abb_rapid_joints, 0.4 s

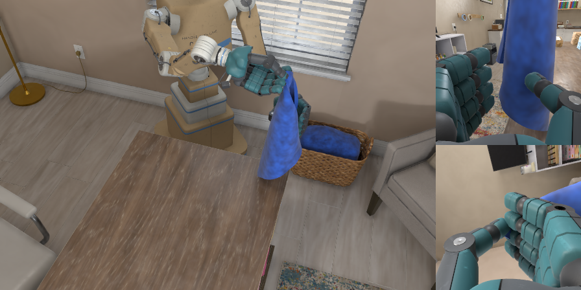R joints 90 28 50 62 -58 167, 876 -95 1324, 77 64 -11, -22 10 -97, 0, tips 0 -10 178, 43 5 183, 14 5 183, -14 5 183, -43 5 183. L joints 40 4 88 36 -33 65, 806 44 988, 88 -48 3, -48 -88 0, 51, tips 0 40 180, 43 -37 184, 14 -37 184, -14 -37 184, -43 -37 184. Torso joints 367. Camera 1728 -751 2145, -61 31 -73, 45 89 0
T_ROB_R: MoveAbsJ [89.6,27.7,49.9,62.2,-57.8,167.2], vmax, fine, tool0;
T_ROB_R: g_MoveTo 0.0;
T_ROB_R: Set_thumb [0.0,-10.5,178.2];
T_ROB_R: Set_index [42.7,4.8,183.2];
T_ROB_R: Set_middle [14.2,4.8,183.2];
T_ROB_R: Set_ring [-14.2,4.9,183.3];
T_ROB_R: Set_little [-42.7,4.8,183.2];
T_ROB_L: MoveAbsJ [40.1,3.6,88.4,36.5,-33.3,65.1], vmax, fine, tool0;
T_ROB_L: g_MoveTo 51.3;
T_ROB_L: Set_thumb [0.0,40.2,180.3];
T_ROB_L: Set_index [42.7,-36.9,183.6];
T_ROB_L: Set_middle [14.2,-36.9,183.6];
T_ROB_L: Set_ring [-14.2,-36.9,183.6];
T_ROB_L: Set_little [-42.7,-36.9,183.6];
Set_torso [367.1];

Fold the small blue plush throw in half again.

T_ROB_R: MoveAbsJ [88.2,29.6,52.0,65.5,-59.9,166.4], vmax, fine, tool0;
T_ROB_R: g_MoveTo 0.1;
T_ROB_R: Set_thumb [0.0,10.0,168.1];
T_ROB_R: Set_index [42.7,-4.6,178.9];
T_ROB_R: Set_middle [14.2,-4.8,179.1];
T_ROB_R: Set_ring [-14.2,-4.8,179.1];
T_ROB_R: Set_little [-42.7,-4.6,178.9];
T_ROB_L: MoveAbsJ [41.4,6.8,85.4,48.5,-34.3,57.3], vmax, fine, tool0;
T_ROB_L: g_MoveTo 51.7;
T_ROB_L: Set_thumb [0.0,40.3,180.9];
T_ROB_L: Set_index [42.7,-37.1,183.6];
T_ROB_L: Set_middle [14.2,-36.4,183.3];
T_ROB_L: Set_ring [-14.2,-37.1,183.6];
T_ROB_L: Set_little [-42.7,-37.1,183.6];
